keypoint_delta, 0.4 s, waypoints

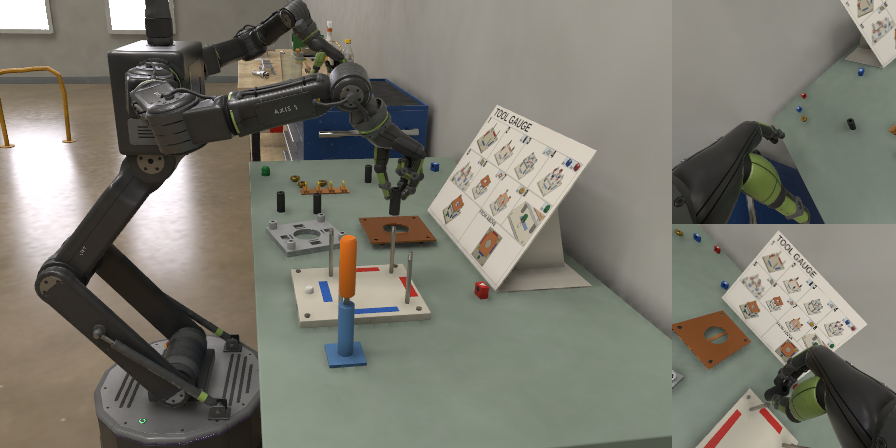R 115 345 1018, 0 100 1, 92 0 40, 10, tips 15 33 124, 24 58 125, 6 59 126, -10 43 56, -22 42 51. L -11 267 1758, 0 100 0, -100 0 -5, 96, tips 15 12 123, 24 -105 124, 6 -106 125, -10 -40 66, -21 -39 60. Base. Camera 517, 1 37 93, 100 -2 0

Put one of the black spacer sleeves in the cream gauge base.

R502508484510500500490500492t501511497i499493497m500493497r500499500l500500500 L500500500500500501500500501t500500500i499500500m500500500r500500500l500500501
